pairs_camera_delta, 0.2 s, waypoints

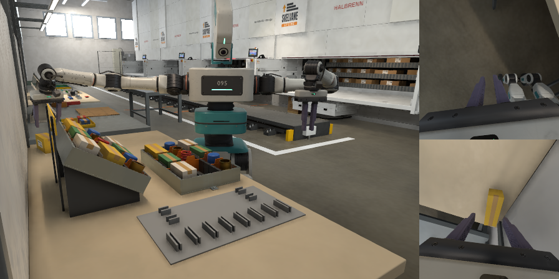R -779 -80 1403, -25 83 49, -72 18 -68, 81. L 435 -52 1294, -1 97 25, -99 3 -14, 24. Base. Camera 1259, 1 -97 -25

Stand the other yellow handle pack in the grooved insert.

R: position x=-24 y=+15 z=+12 rotation rx=+0.3 ry=+0.1 rz=+0.7 | L: position x=+0 y=+0 z=+0 rotation rx=+0.1 ry=+0.0 rz=+0.0 | base forward=+0 left=+0 turn_left=+0.0
